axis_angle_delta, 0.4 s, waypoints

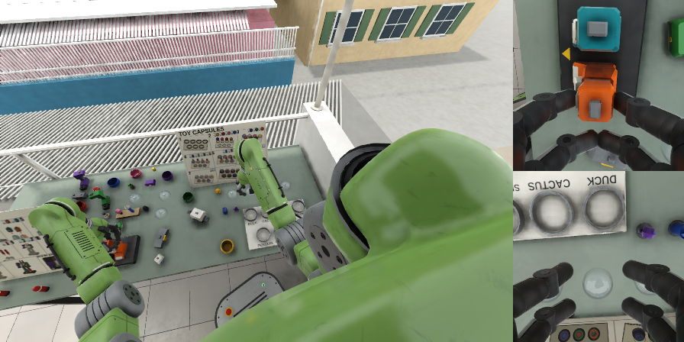R 444 -241 139, 0 0 -100, 43 90 0, 41, tips 18 -29 147, 18 28 146, -18 29 147, -18 -29 147. L 545 313 122, -2 3 -100, 93 -37 -3, 26, tips 18 17 146, 18 -24 147, -18 -6 142, -18 6 142. Base. Camera 93 -40 853, 48 -32 -82, -55 -84 0

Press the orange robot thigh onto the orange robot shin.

right position: 0.0 0.1 0.0; gripper: 4.2; index: 0.0 0.0 0.0; middle: 0.0 0.0 0.0; ring: 0.0 0.1 0.0
left position: -0.1 0.0 0.4; rotation: -0.91 0.42 -0.05 0.5; gripper: 3.3; thumb: 0.0 0.7 0.0; index: 0.0 -0.5 0.0; middle: 0.0 -0.9 0.1; ring: 0.0 0.9 0.1
base: 0.0 0.0 0.0
